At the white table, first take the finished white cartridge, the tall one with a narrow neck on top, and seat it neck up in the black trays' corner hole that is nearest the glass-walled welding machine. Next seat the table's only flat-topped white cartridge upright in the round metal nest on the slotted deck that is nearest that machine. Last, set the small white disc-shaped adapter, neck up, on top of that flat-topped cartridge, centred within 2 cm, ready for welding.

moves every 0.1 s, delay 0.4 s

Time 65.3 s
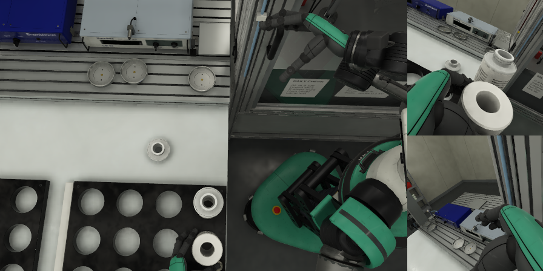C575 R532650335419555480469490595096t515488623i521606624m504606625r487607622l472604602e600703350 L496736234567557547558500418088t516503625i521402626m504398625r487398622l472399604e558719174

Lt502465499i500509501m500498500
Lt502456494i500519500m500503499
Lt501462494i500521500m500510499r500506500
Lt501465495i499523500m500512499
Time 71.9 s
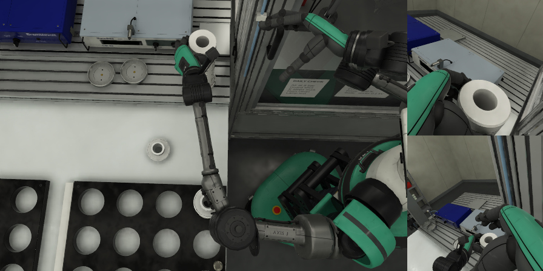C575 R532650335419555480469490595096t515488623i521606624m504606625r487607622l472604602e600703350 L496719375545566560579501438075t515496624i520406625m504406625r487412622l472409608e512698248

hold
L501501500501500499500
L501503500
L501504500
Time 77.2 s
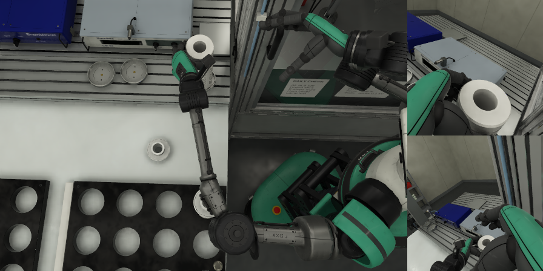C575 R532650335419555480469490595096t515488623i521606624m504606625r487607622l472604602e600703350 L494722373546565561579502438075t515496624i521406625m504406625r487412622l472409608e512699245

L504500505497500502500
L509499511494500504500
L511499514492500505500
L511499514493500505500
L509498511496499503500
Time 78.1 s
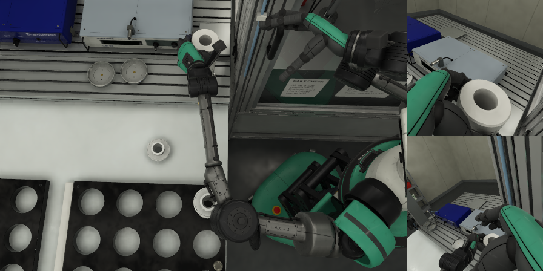C575 R532650335419555480469490595096t515488623i521606624m504606625r487607622l472604602e600703350 L499722378541574553578501438075t516496624i521406625m504406625r488412622l472409608e513696252

L499499497503500498500
L496500492504500497500
L493501489505500497500e497505486
L492502489506500496500
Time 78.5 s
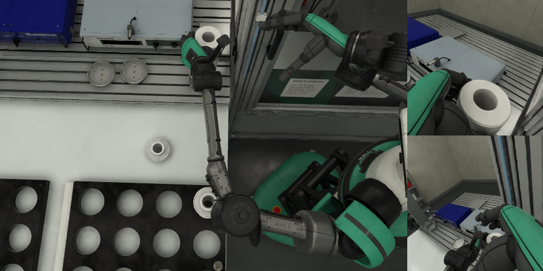C575 R532650335419555480469490595096t515488623i521606624m504606625r487607622l472604602e600703350 L500722381540574553579501438075t516496624i521406625m504406625r488412622l472409608e514695255

L492502489505500496500
L494503491504500497500
L496502493
L498500496501500499500
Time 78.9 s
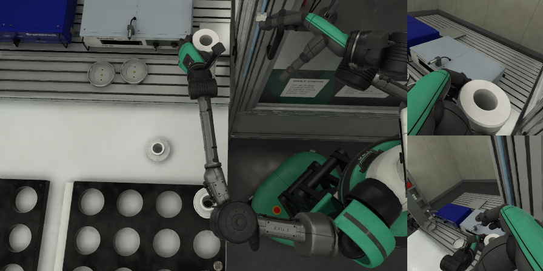C575 R532650335419555480469490595096t515488623i521606624m504606625r487607622l472604602e600703350 L498723378543569558579502438075t515496624i520406625m504406625r488412622l472409608e513697251

hold
hold
hold
L500500499t501482500i500512501m500505500r500503500
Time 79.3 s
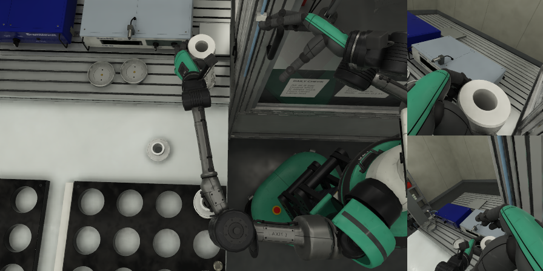C575 R532650335419555480469490595096t515488623i521606624m504606625r487607622l472604602e600703350 L496724375546565561579502439075t515496624i520406625m504406625r488412622l472409608e512700246

Lt500499500i500501500m500501500r500501500
Lt500501500i500499500m500499500r500499500l500499500
L501499500t500501500i500498500m500498500r500498500
Lt500501500i500497500m500497500r500497500l500497499
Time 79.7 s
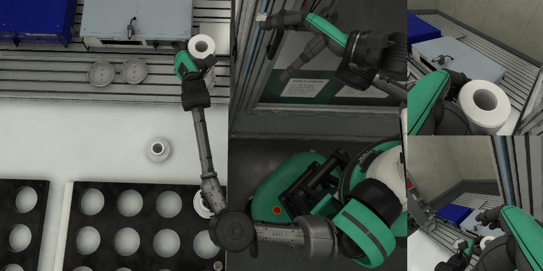C575 R532650335419555480469490595096t515488623i521606624m504606625r487607622l472604602e600703350 L496724375546564561579502439075t515496624i520406625m504406625r488412622l472409608e512700246

Lt501501500i500497500m500497500r500496500l500497499
Lt501510500i500495500m500492500r500490500l500492496
Lt500513499i500495500m500490500r500486500l500492496
Li500495499l500493496
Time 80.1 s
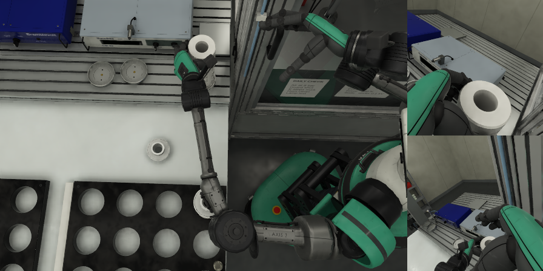C575 R532650335419555480469490595096t515488623i521606624m504606625r487607622l472604602e600703350 L496724375546564561579502439080t515500624i521404625m504405625r487410622l472408608e511700246

Li500496499r500493499l500494497
Lt500501500l499494497
Lr500499500
hold
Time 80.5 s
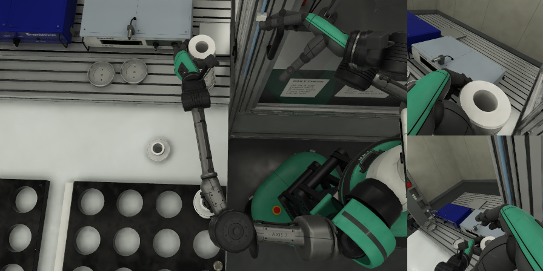C575 R532650335419555480469490595096t515488623i521606624m504606625r487607622l472604602e600703350 L496724375546564561579502439096t515511623i521397625m504395626r487397622l473402605e511700246

hold
L496498494
L488495483
L480492471501500499500
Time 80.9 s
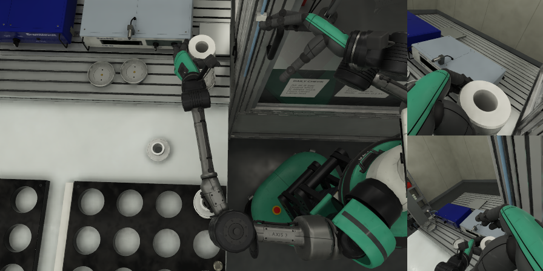C575 R532650335419555480469490595096t515488623i521606624m504606625r487607622l472604602e600703350 L496724375546564561579502439096t515513623i521394624m504393626r487393621l472396602e511700246

L474489461502501498500
L472487455503503497500e501507469
L472489452504504497500
L473495452505504496500
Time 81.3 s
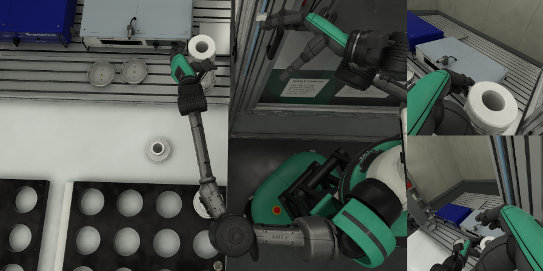C575 R532650335419555480469490595096t515488623i521606624m504606625r487607622l472604602e600703350 L491722368546564561579502439096t515513623i521394624m504393626r487393622l472395602e511702241

L474505452504503496500
L474515454503502497500
L475523457
L477530461
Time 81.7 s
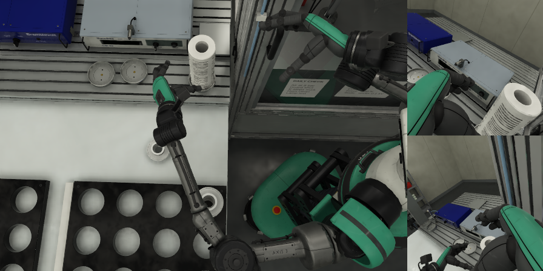C575 R532650335419555480469490595096t515488623i521606624m504606625r487607622l472604602e600703350 L481718351551559562577502436096t515513623i521394624m504393625r487393622l472395602e512704231

L478535465499499500500
L479539468498498501500
L480541470497498502500e504505491
L481543473497497502500e502503494
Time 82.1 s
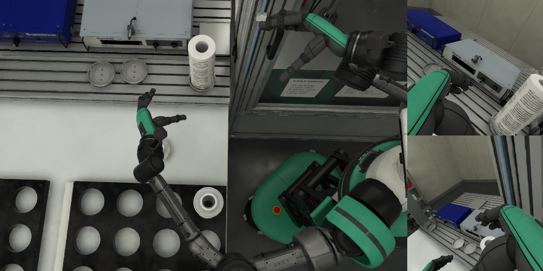C575 R532650335419555480469490595096t515488623i521606624m504606625r487607622l472604602e600703350 L470725332554555563575501434096t515513623i521394624m504393625r487393622l472395602e514711220

L482543476497497503500e502506496
L485541480496497503500
L487534485496497502500
L492524491
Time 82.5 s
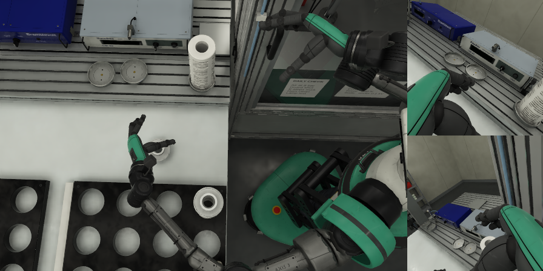C575 R532649335419555480469490595096t515488623i521606624m504606625r487607622l472604602e600703350 L460742318552558563577501436096t515513623i521394624m504393625r487393622l472395602e516714215

L498511496499499501500
hold
hold
hold
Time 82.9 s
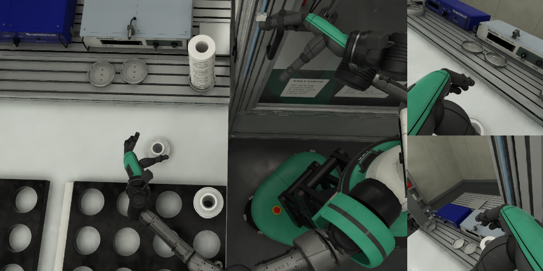C575 R532650335419555480469490595096t515488623i521606624m504606625r487607622l472604602e600703350 L454759311547562562580500440096t515513623i521394624m504393625r487393622l472395602e516717214

Lm500501500
Li499500500m500518499r500508501l500502501
Li497500500m501545487r501538496l502520507
L500499500i495500500m502556463r502562470l506552499
Lm502539455r502552450l507562471
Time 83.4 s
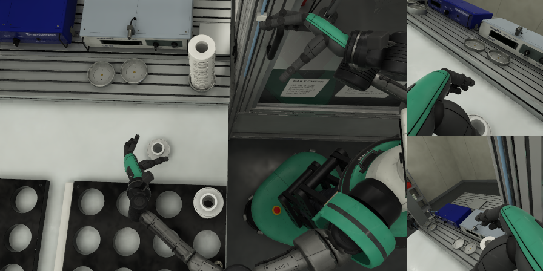C575 R532650335419555480469490595096t515488623i521606624m504606625r487607622l472604602e600703350 L454760310547563562580500440096t515513623i521394624m504393625r487393622l472395602e516718214

Lm502517469r502526455l504540454
Lr501504475l501513463
Lm500501493l500499483
Lm500500495r500499496l501500497
